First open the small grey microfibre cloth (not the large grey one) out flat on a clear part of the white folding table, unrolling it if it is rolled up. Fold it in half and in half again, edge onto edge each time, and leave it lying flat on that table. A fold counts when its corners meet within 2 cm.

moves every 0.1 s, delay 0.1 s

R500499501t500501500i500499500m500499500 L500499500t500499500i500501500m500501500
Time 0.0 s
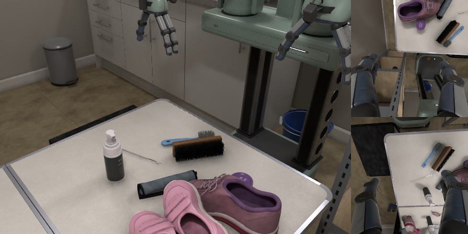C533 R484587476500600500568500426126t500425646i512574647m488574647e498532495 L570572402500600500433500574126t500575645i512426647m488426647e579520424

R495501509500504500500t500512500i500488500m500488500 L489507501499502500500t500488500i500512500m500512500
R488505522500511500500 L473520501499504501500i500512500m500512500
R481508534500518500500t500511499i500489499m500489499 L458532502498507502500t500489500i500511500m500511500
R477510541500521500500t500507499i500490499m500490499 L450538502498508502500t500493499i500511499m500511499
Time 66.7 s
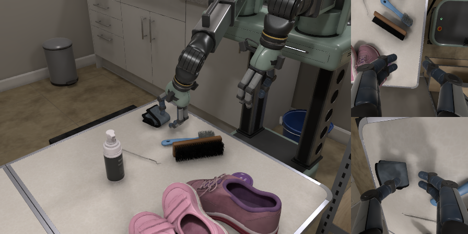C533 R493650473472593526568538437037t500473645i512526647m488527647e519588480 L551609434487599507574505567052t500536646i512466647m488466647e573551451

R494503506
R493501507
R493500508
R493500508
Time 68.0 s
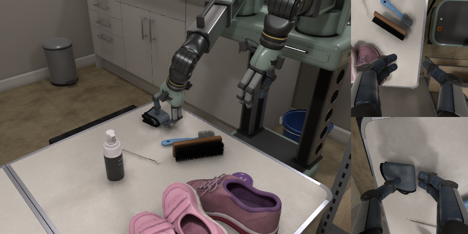C533 R489653478472593526568538437037t500473645i512526647m488527647e516590485 L551609434487599507574505567052t500536646i512466647m488466647e573551451

R500502500491500490500
R500502500490500490500
R500501500493500492500
hold
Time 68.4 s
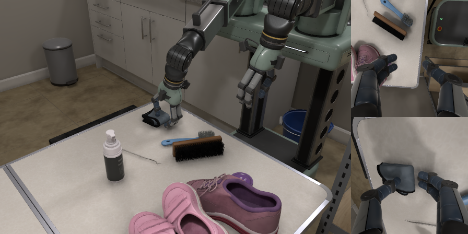C533 R489654478480596518571527435037t500473645i512526647m488527647e512589489 L551609434487599507574505567052t500536646i512466647m488466647e573551451

R500500500498500498500
hold
hold
hold
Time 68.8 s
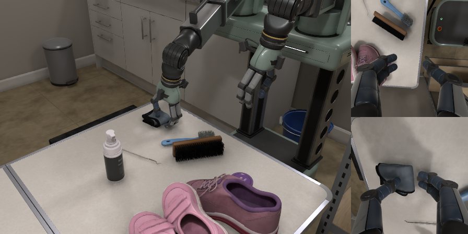C533 R489654478484598515572522434037t500473645i512526647m488527647e510588490 L551609434487599507574505567052t500536646i512466647m488466647e573551451

R499500501502500502500t500511500i500488500m500488500
R498500502503500504500
R497500503505500505500t500511500i500489500m500488500
R497499503506500506500t500507498i500494498m500494498
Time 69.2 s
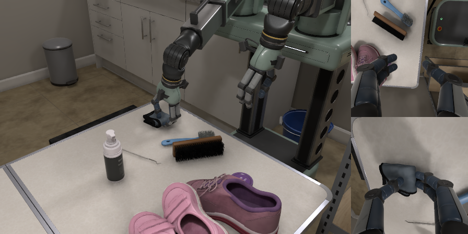C533 R489654478482597516571524434020t500481646i512517647m488518647e511589490 L551609434487599507574505567052t500536646i512466647m488466647e573551451

R497499503507500507500t500516494i500488496m500488496
R497499503507500508500t500519491i500485494m500485494
R497498503507500508500t500514494i500489496m500489496
R498497502507500508500t500509497i500493498m500493498
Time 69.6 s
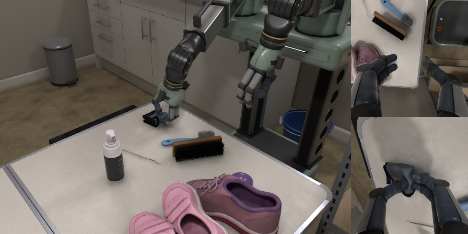C533 R487654479475594523569534436004t500490643i512510645m488510645e513590487 L551609434487599507574505567052t500536646i512466647m488466647e573551451

R499495501t500507498i500495499m500495499
R500492501t500505498i500496499m500496499
R499487501500500500500t500504499i500497499m500497499
R499483502498500498500t500502500i500498500m500498500
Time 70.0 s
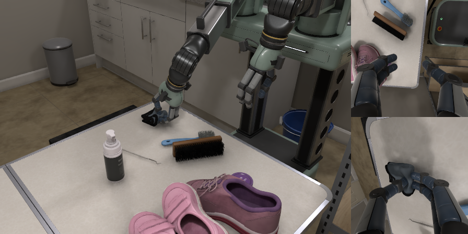C533 R487652480469591528567541438005t500489644i512510645m488510646e516591485 L551609434487599507574505567052t500536646i512466647m488466647e573551451

R498480502496500496500t500501500i500499500m500499500
R498478502495500495500t500501500i500499500m500499500
R498483502496500495500t500501500i500499500
Rm500499500
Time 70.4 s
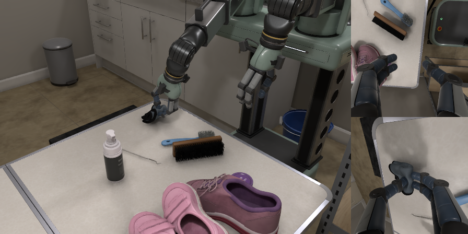C533 R487646480473593524569536437006t500488645i512511646m488511646e514585487 L551609434487599507574505567052t500536646i512466647m488466647e573551451

Rt500501500i500499500
Rt500501500i500499500m500499500
hold
hold
R497494503496500496500
